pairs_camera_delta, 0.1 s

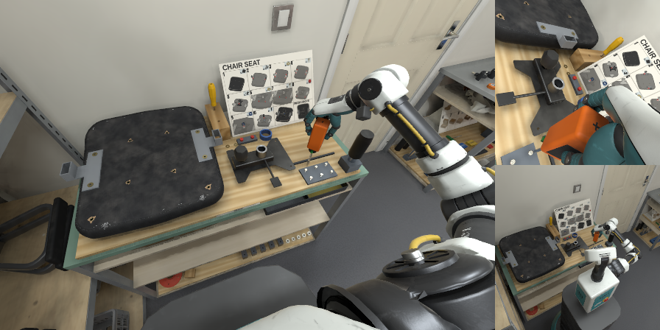R 225 -101 662, 1 61 79, -86 -40 32, 36, tips 14 21 124, 25 71 125, 7 72 126, -10 44 56, -22 42 51. Base. Head -20 50. Camera 677, 0 -63 -78

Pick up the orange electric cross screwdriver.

position x=+0 y=+2 z=+2 rotation rx=+0.1 ry=+0.0 rz=+0.0 grip=-15 thumb thumb_x=+3 thumb_y=+33 thumb_z=-11 index index_x=-2 index_y=-17 index_z=-5 middle middle_x=-1 middle_y=-17 middle_z=-6 ring ring_x=+0 ring_y=+0 ring_z=+0 little little_x=+1 little_y=-1 little_z=+1 | base forward=+0 left=+0 turn_left=+0.0
